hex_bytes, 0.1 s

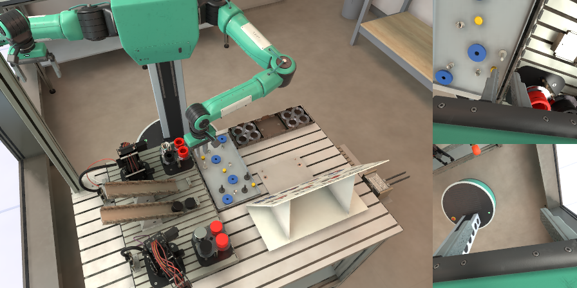R -644 757 922, -1 100 1, -98 -1 -21, 110. L -74 1020 767, 0 100 1, -86 1 -52, 21. Base. Camera 1926, -1 78 62, 100 1 0

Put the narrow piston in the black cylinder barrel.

8008008008008008000008197F988380681579CD04800800800
